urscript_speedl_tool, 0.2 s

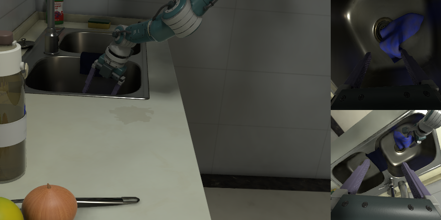R -113 179 1437, 1 100 -4, -55 -3 -84, 80. L -170 513 1269, -36 92 18, 88 40 -27, 74. Camera 1260, 3 39 92, 100 -8 0

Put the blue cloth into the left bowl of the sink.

speedl(in_tool([0.000, 0.000, 0.000, 0.00, 0.00, 0.00]), a=5) # right
rq_move(0) # right
speedl(in_tool([0.013, -0.061, -0.194, 0.00, 0.00, 0.00]), a=5) # left
rq_move(0) # left
